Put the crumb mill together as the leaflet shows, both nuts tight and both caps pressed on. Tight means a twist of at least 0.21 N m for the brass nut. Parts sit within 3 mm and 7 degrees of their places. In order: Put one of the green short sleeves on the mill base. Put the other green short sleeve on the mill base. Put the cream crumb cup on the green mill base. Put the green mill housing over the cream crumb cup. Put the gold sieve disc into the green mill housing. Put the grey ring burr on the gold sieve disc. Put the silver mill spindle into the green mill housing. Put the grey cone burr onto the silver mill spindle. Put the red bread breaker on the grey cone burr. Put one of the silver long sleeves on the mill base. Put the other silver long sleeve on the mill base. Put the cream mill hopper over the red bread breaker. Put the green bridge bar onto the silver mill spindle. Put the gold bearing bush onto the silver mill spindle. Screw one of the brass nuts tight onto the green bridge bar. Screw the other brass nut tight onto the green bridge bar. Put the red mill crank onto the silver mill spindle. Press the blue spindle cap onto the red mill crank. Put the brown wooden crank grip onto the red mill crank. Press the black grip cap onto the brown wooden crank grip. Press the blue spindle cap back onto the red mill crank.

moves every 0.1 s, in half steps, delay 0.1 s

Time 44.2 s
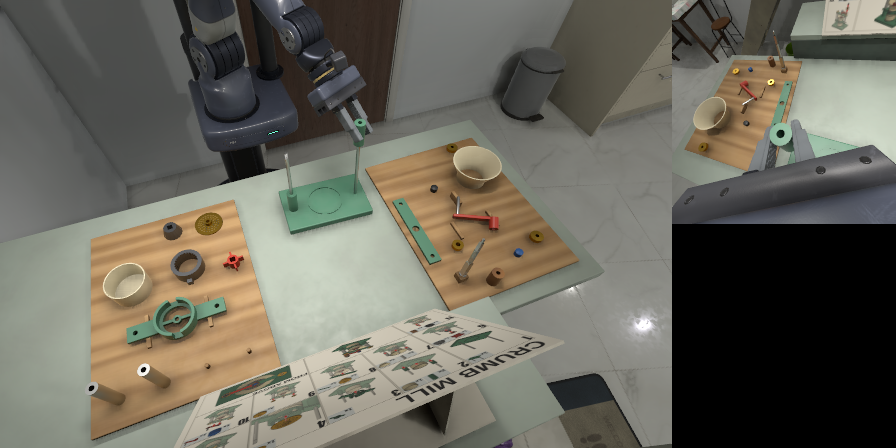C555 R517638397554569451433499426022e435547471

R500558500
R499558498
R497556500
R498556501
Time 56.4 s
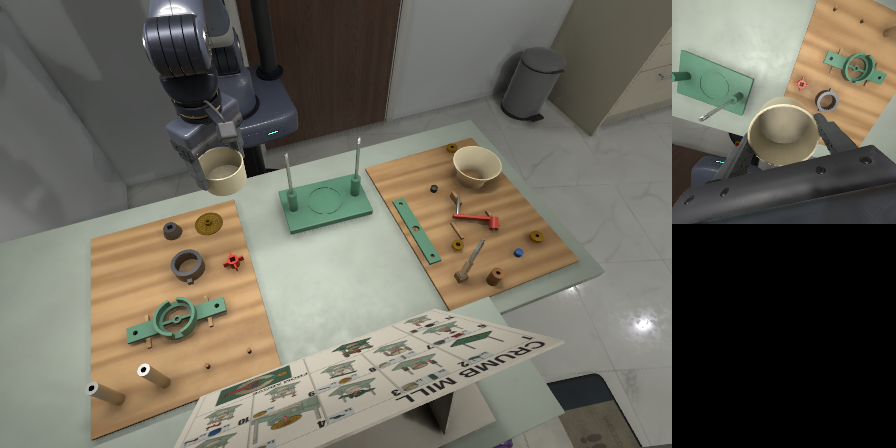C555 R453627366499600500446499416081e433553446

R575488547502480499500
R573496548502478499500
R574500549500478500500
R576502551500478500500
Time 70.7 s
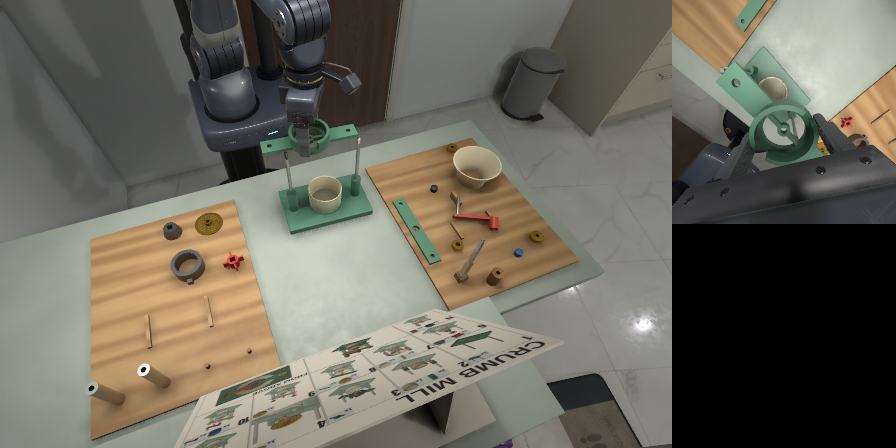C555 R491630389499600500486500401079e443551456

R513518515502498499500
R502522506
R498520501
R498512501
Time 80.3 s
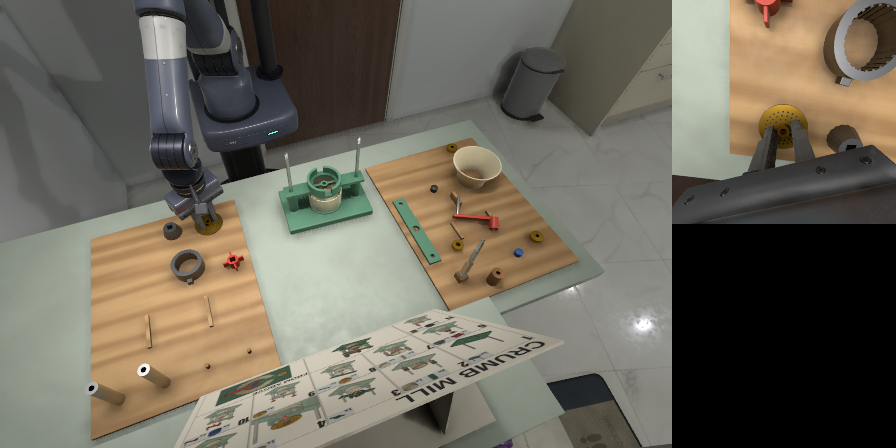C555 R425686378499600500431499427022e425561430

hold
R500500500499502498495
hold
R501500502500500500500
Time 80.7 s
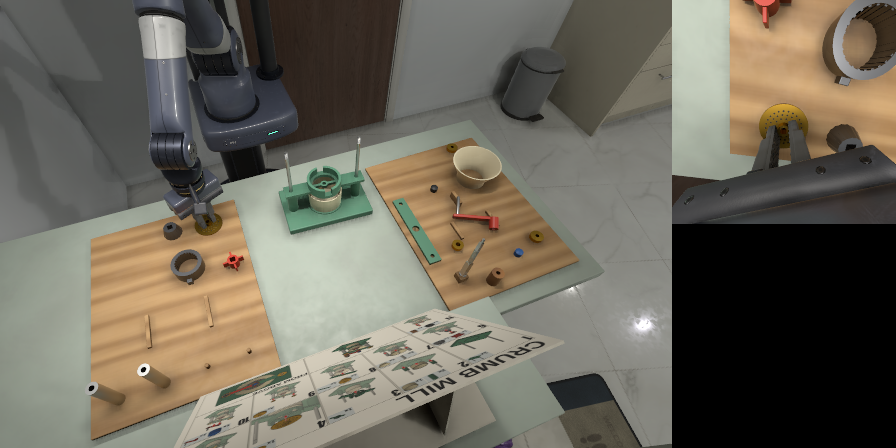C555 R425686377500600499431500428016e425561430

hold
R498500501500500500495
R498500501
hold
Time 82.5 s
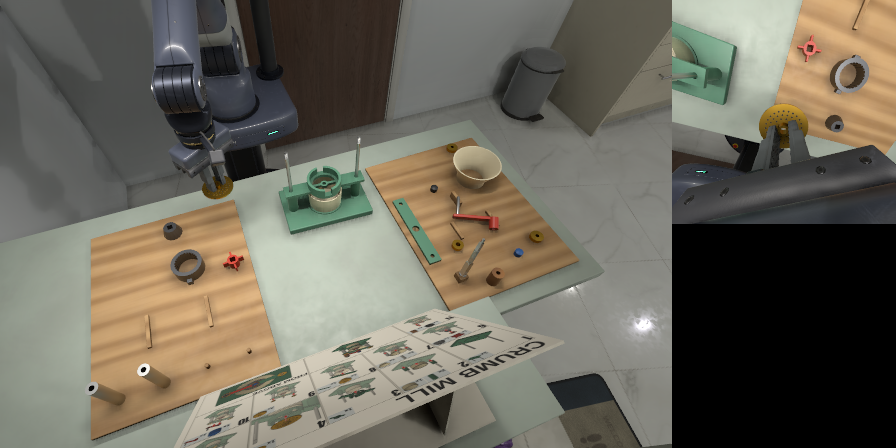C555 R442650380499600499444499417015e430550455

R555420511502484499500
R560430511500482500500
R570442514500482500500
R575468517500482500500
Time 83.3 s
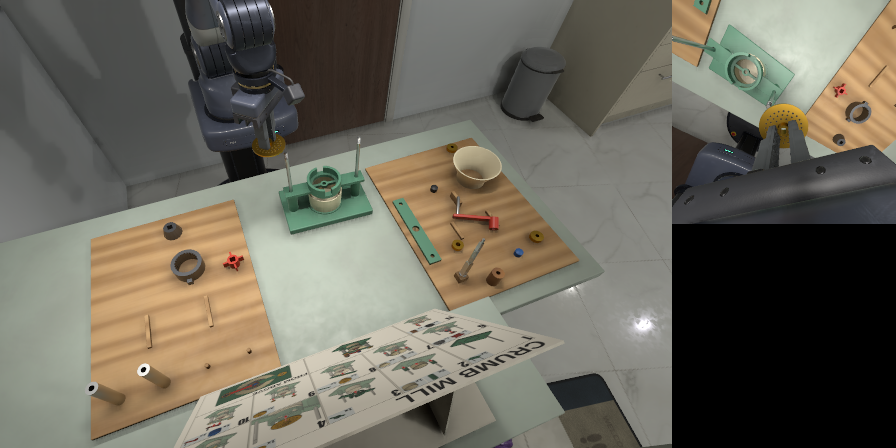C555 R473631388499600500470500405015e437549459

R583498526499480498500
R573506524502482499500
R563516517502486499500
R539536511499492498500
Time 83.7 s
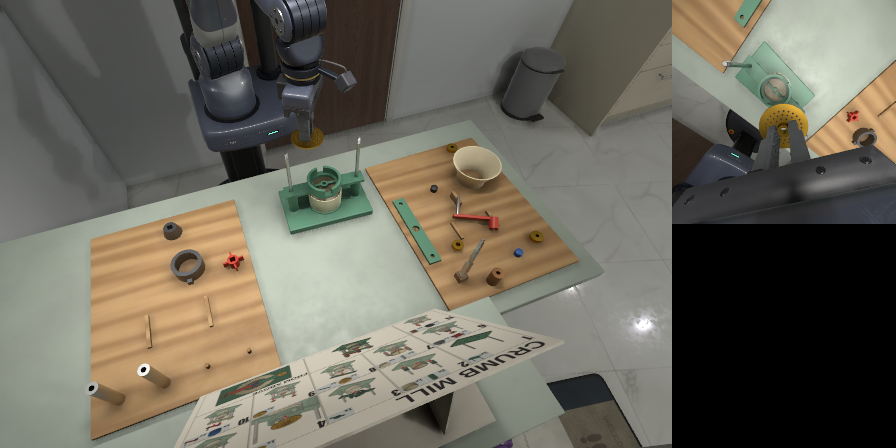C555 R489631392499600500483500402015e441550458

R517554504499496498500
R503564500
R499564498
R494564500
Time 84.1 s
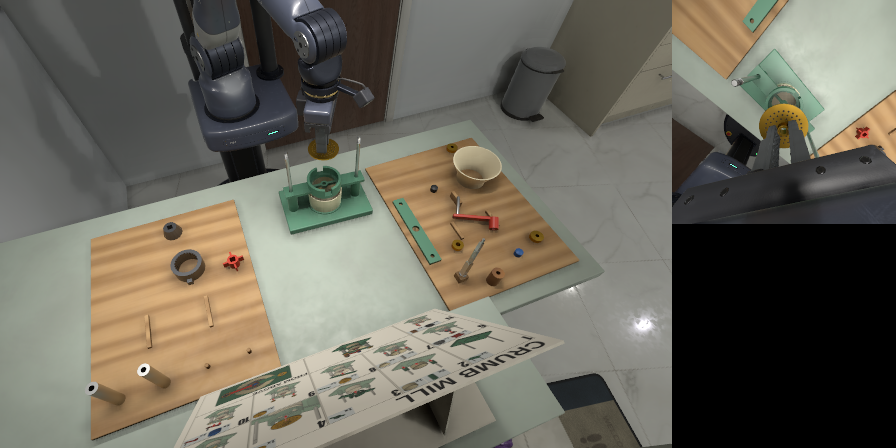C555 R495642394499600500487499401015e446552455

R494562500
R497552500
R498540501
R500530503
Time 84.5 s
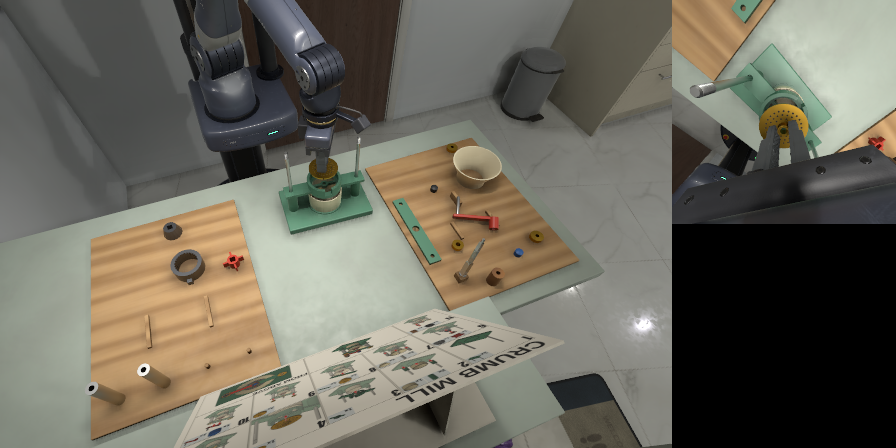C555 R495656393500600500487500401015e449555451

R500522503
R498512501
R497506500
hold
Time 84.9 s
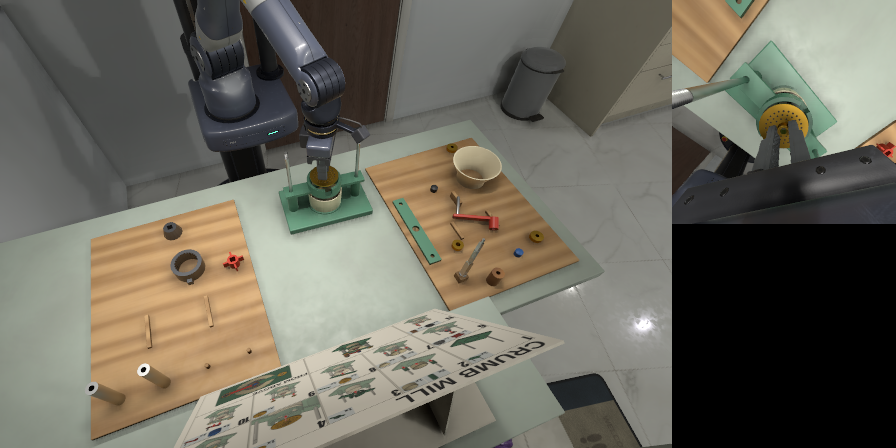C555 R495661394500600499487499401015e451556449

R498498501
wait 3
R498500501
R498502501
R499506498
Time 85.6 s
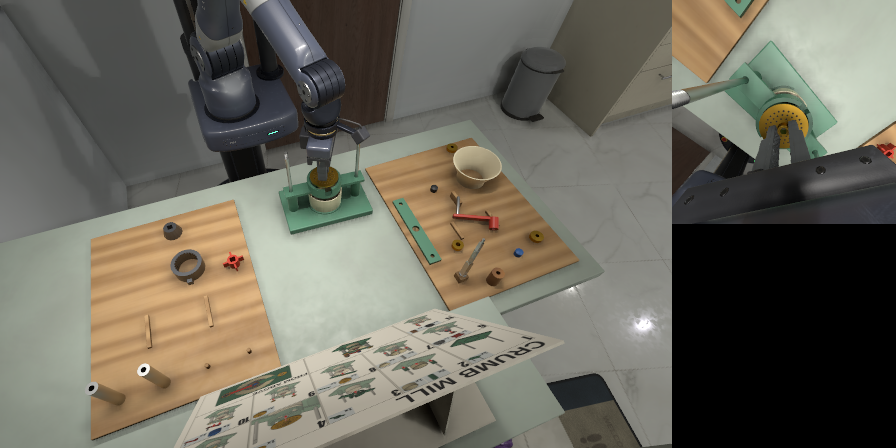C555 R495662394500600499487499401015e451556449

R499508498
R500510500
R498512501
R498512501
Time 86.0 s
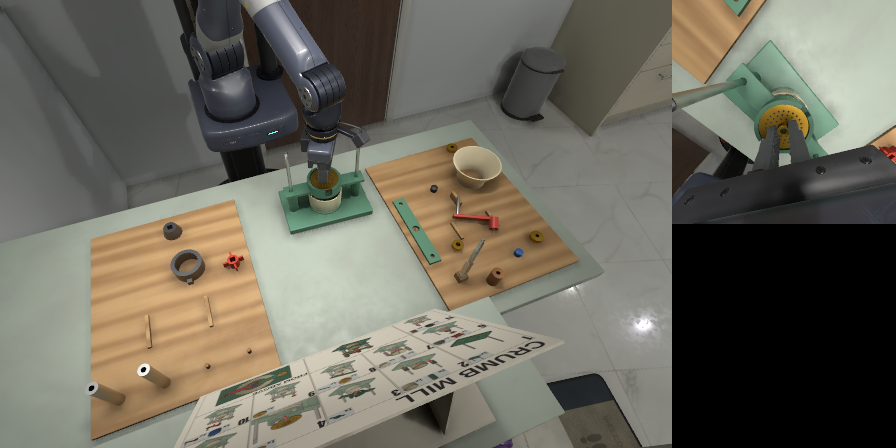C555 R496664393500600500487499401015e452557448

R497510500
R497510500
hold
R498502501
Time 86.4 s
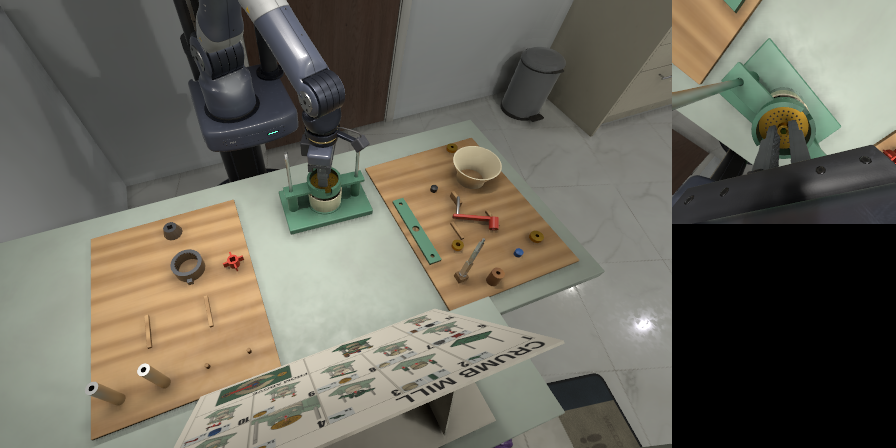C555 R495667393499600500487500401015e453557446

hold
hold
hold
R498498501500500500514
R498498501500500500513
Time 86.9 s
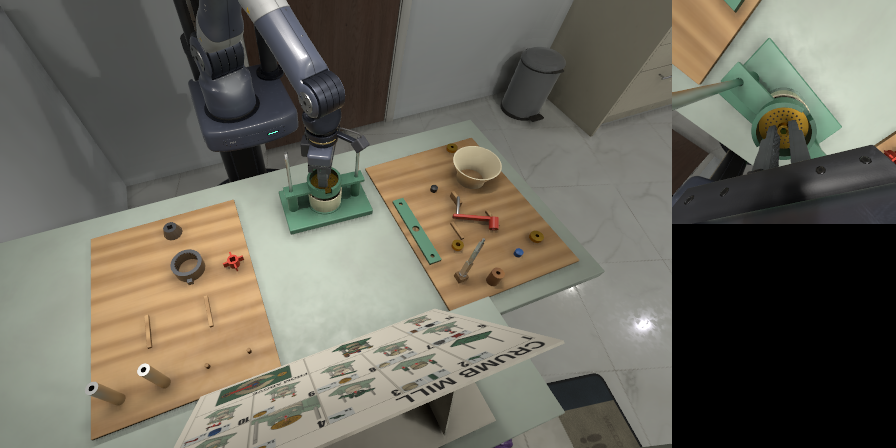C555 R495667394500600500487499401015e453558446

hold
hold
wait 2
R497494500
R497488500
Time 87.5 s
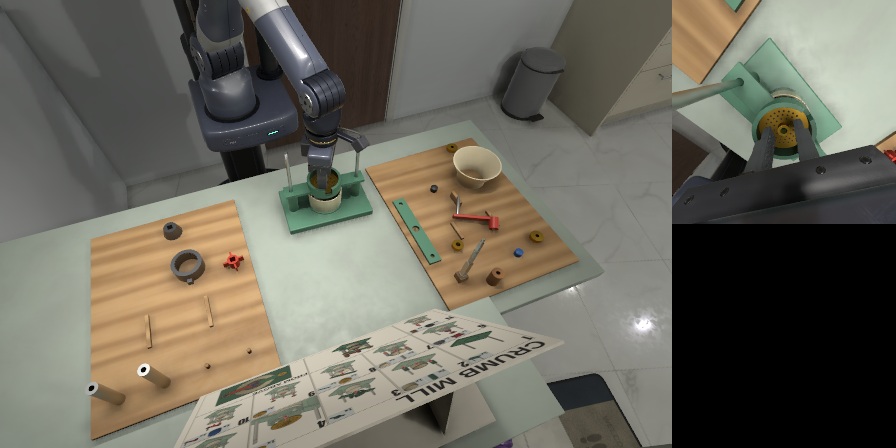C555 R495667394499600500487500401028e453558446

R498472501
R497456503502500499506
R496438501
R497422500500500500511
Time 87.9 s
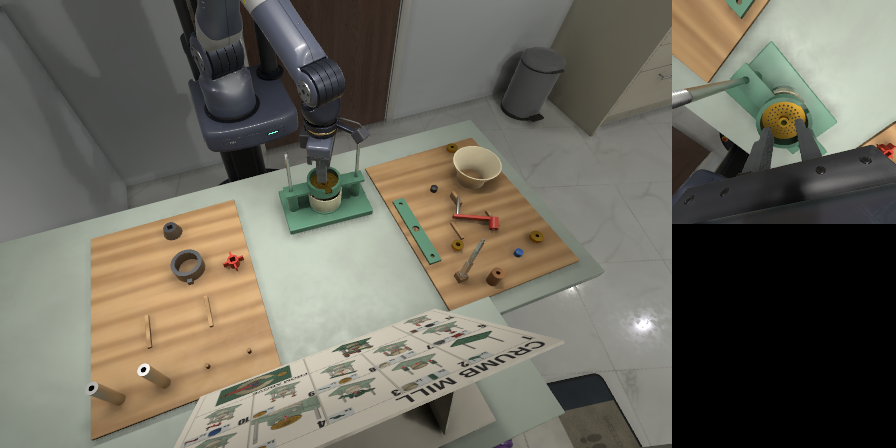C555 R495658394500600500487500401034e450555450

R498414501
R496414501500500500508
R490420495
R481434490500500500507
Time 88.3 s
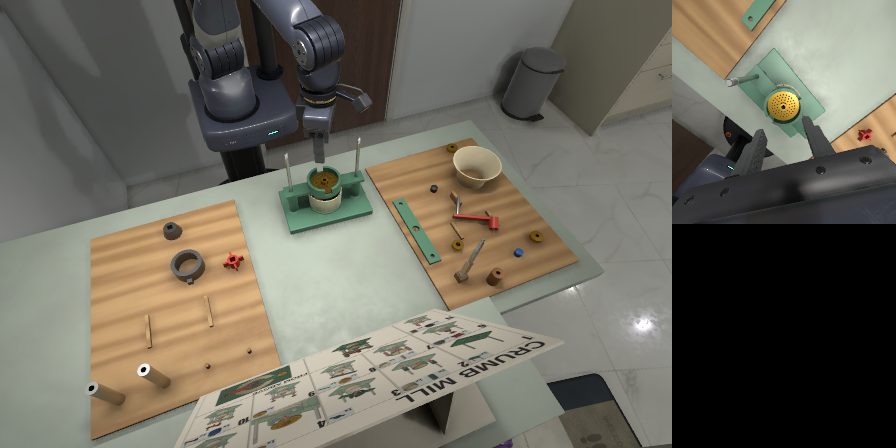C555 R495641393500600500487500401051e446552455

R461460476500502500500
R440480462500504500507
R427494455501506502500
R424498455500506500508
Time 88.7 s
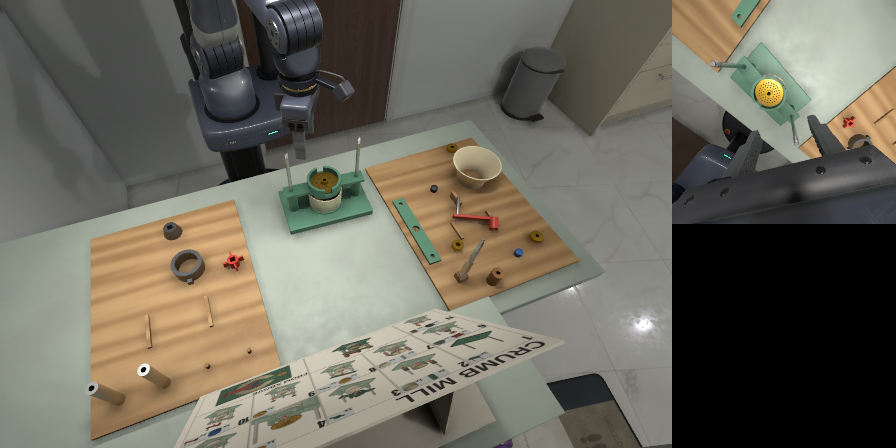C555 R485633387500600500485500401065e441551456

R421500455500506500500
R421500455500506500506
R421502455498506501500
R420506453
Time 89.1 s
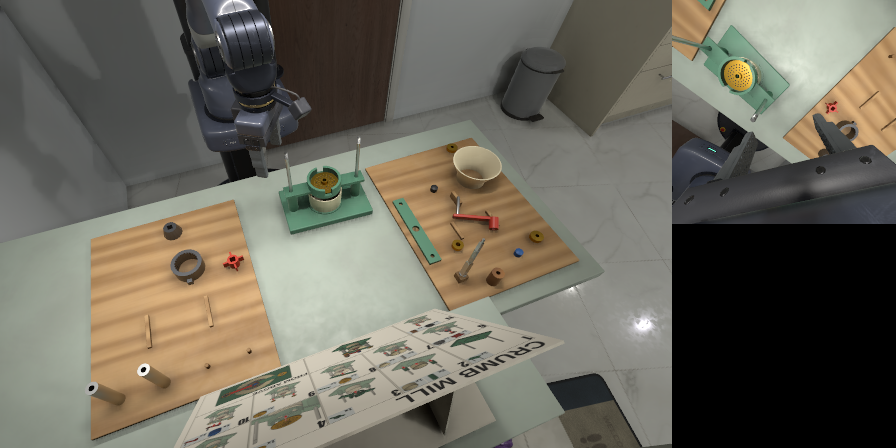C555 R468633377501600500480500402079e437551452

R425522456
R428542457500500500504
R429554458
R432558458
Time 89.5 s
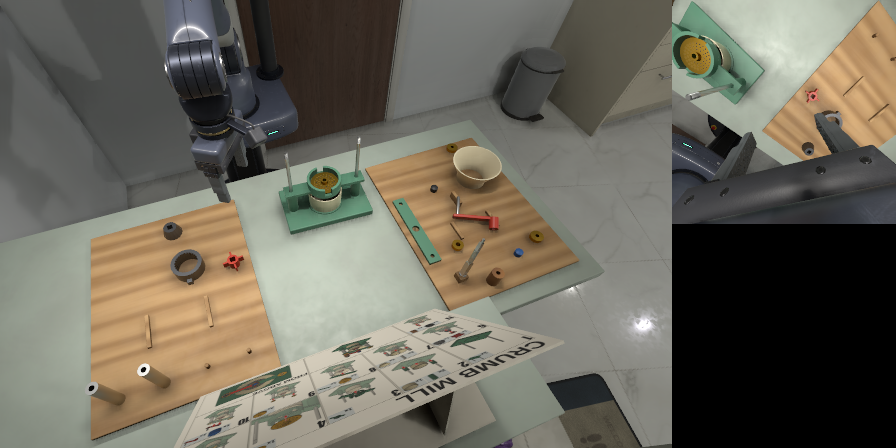C555 R451640367501600500479500402083e433553446

R432562455498498501500
R432562455498496501500
R434560457498496501500
R435558461500496500503
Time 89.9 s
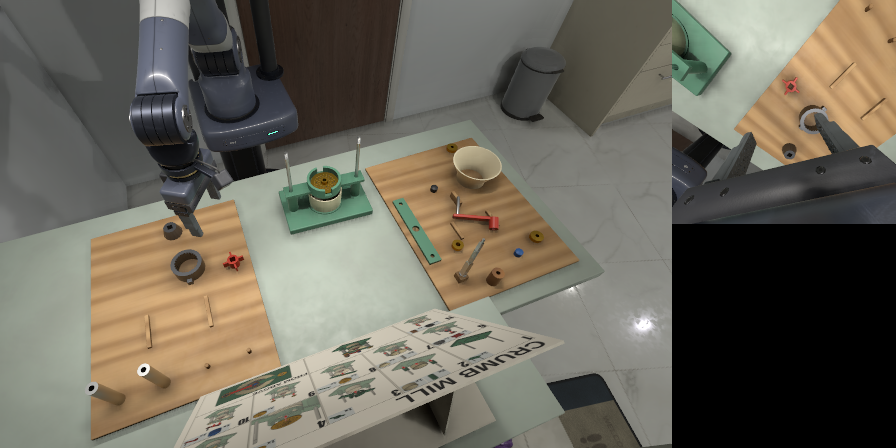C555 R437654357500600500481500402083e430559434

R436558463500494500500
R440556464
R456550477498496501500
R473544487
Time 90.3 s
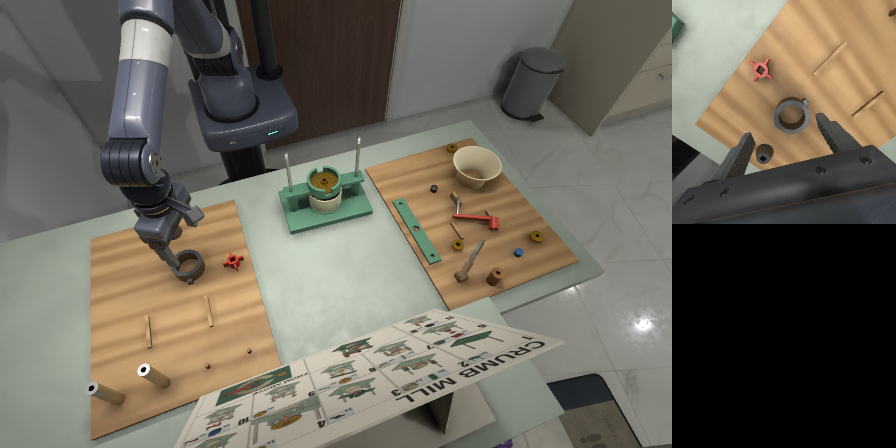C555 R423667348500600500485500401086e424566423

R488538495
R496536498
R500534500
R501534502
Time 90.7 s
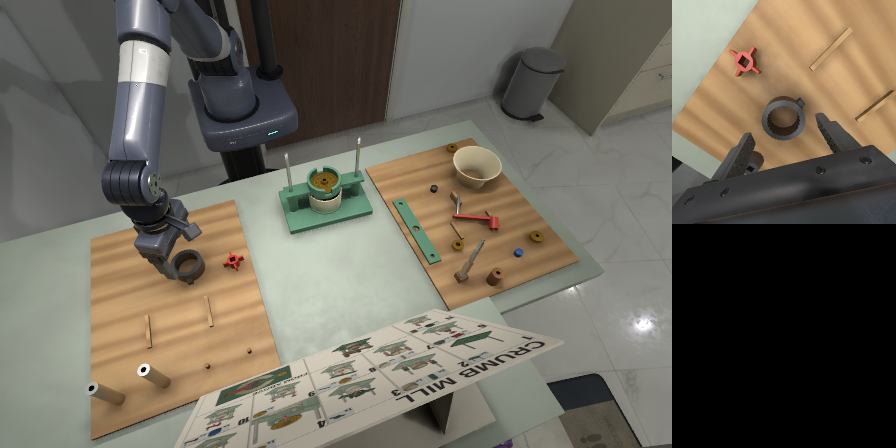C555 R421676347500600500486500401086e423571418

R501532502
R501530502
R500518500
R498508501
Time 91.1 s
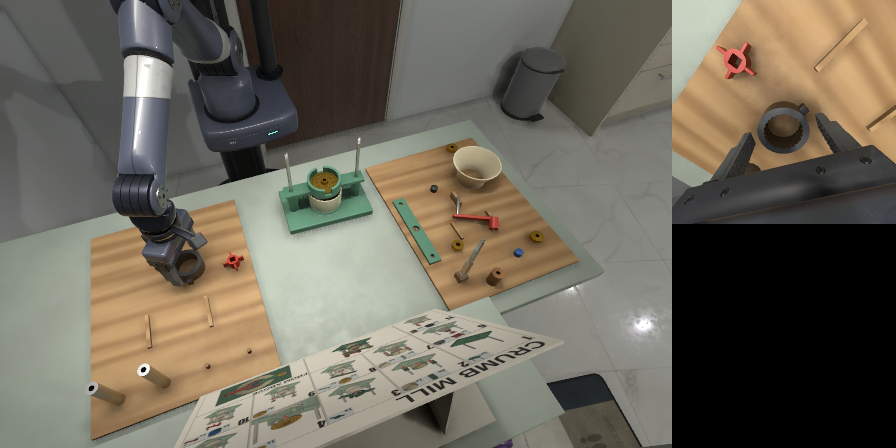C555 R421683347500600500486500401086e423574415

hold
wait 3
R501498502
hold
R501498502
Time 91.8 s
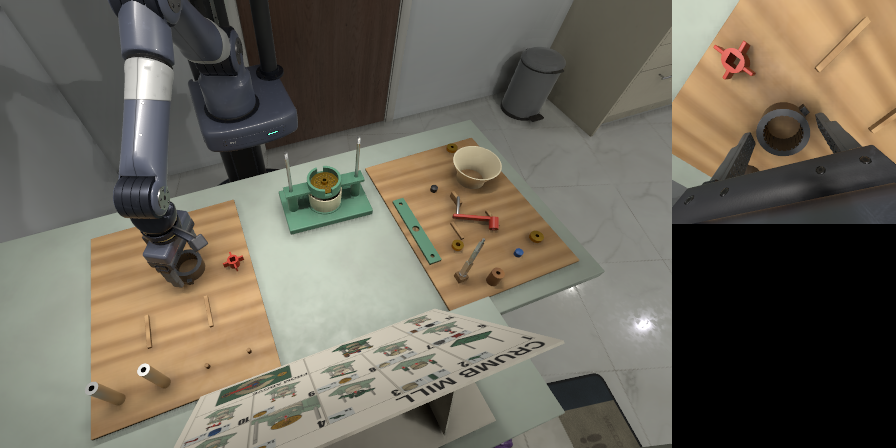C555 R421683347500600500486500401086e423574415

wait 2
R500498503500500500492
hold
R498500501500500500492
hold
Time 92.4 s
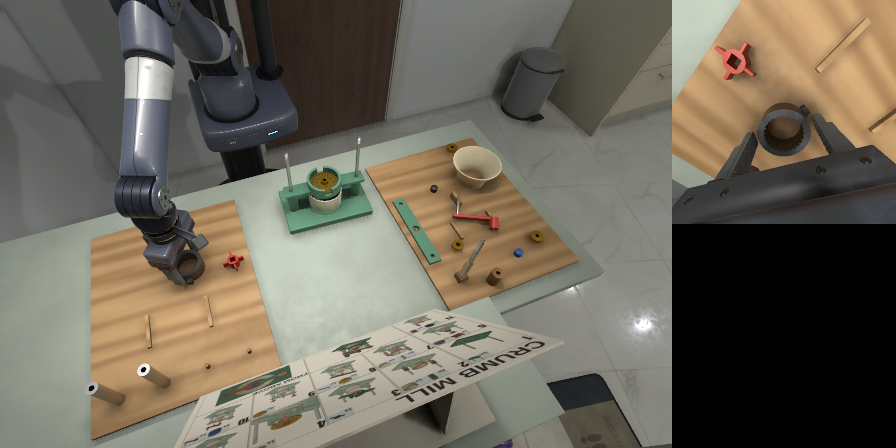C555 R421683347500600500486500401078e423574415

R500498500500500500492
R501498502
R500498503500500500492
hold
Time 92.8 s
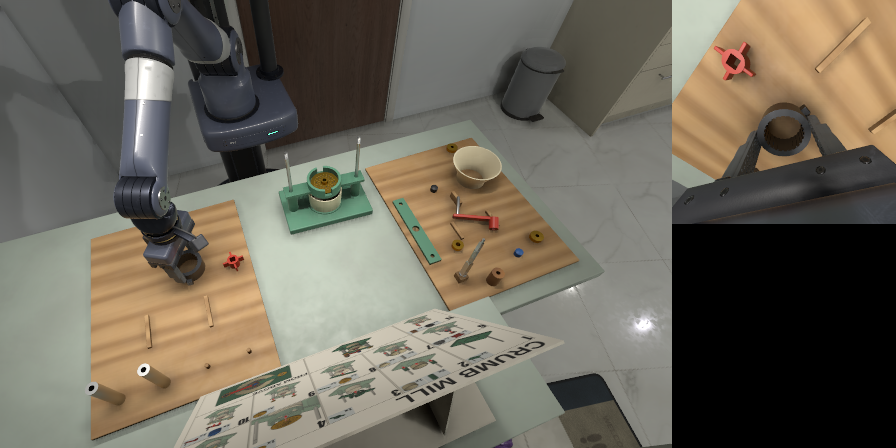C555 R421683347500600500486500401066e423574415

hold
hold
R498494501
R498488501
R500472503
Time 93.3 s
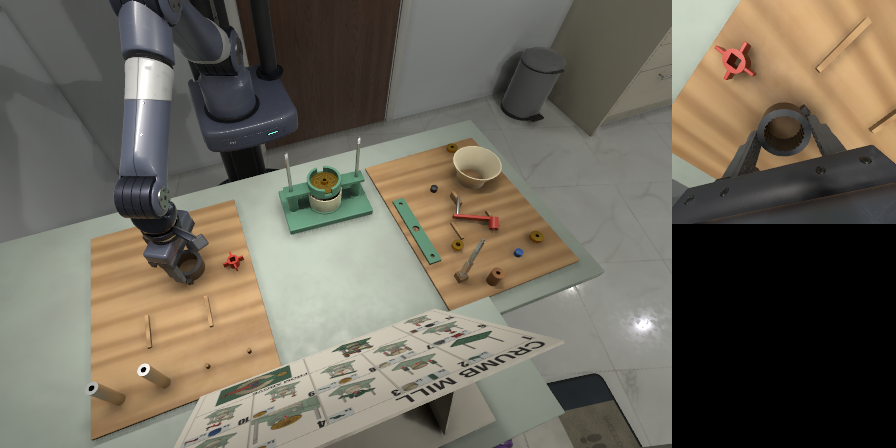C555 R421683347500600500486500401065e423574415

R500456503
R503444503
R507440508
R523438517500502500500
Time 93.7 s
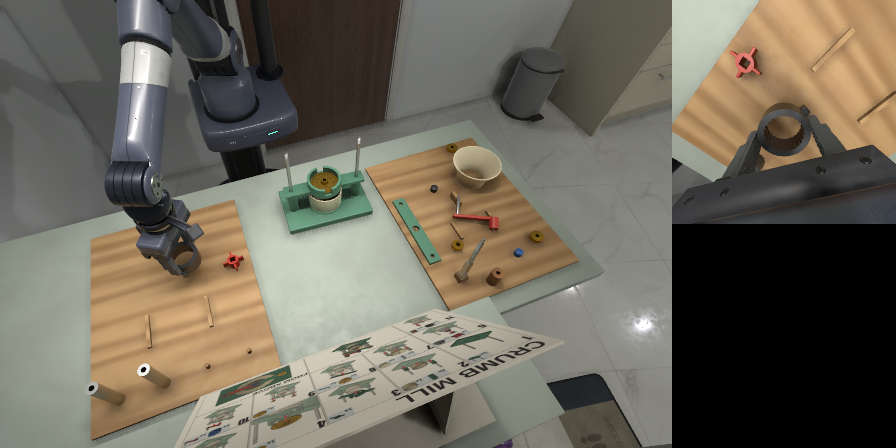C555 R422672348500600500485500401065e423569420

R539436527500504500500
R549432535500506500500
R555428539500506500500
R555426539499504498500
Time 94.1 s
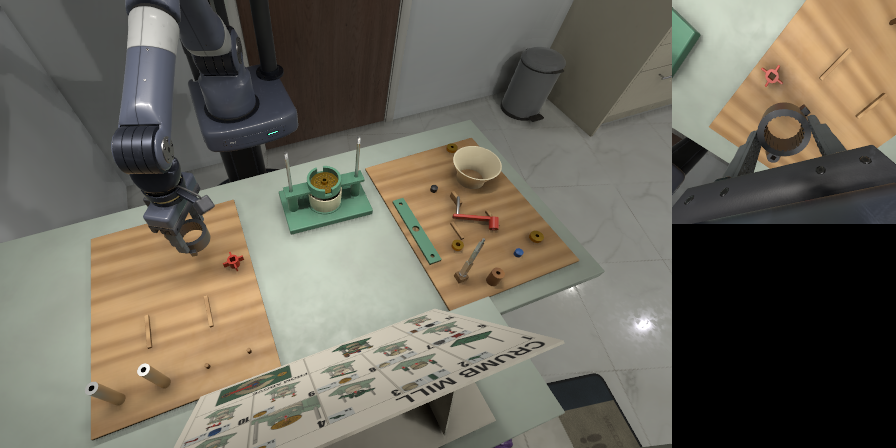C555 R431660353500600500482500402065e427564427

R554426541500504500500
R555428539500504500500
R560430538502504499500
R558430540502504499500
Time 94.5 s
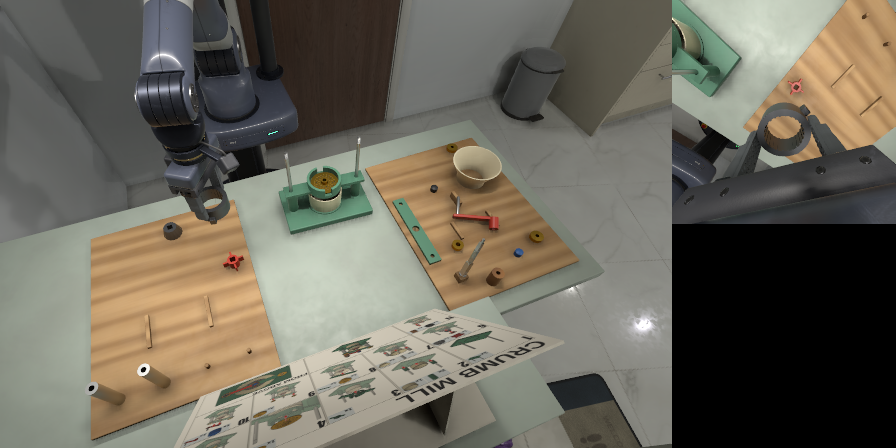C555 R443644362500600500479499402065e431556439

R555432539
R557436541500502500500
R561446540
R567464540500498500500
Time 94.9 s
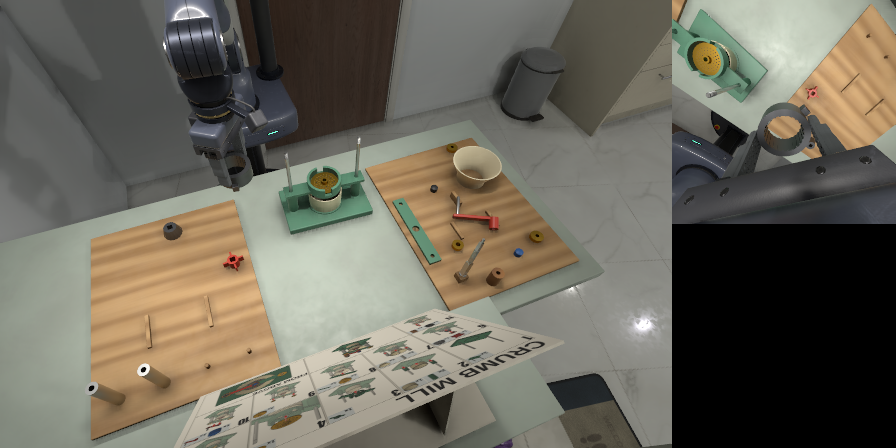C555 R458629372499600500477500403065e434552451

R571484542500496500500
R572492543502494499500
R570494545502494499500
R570498545499494498500
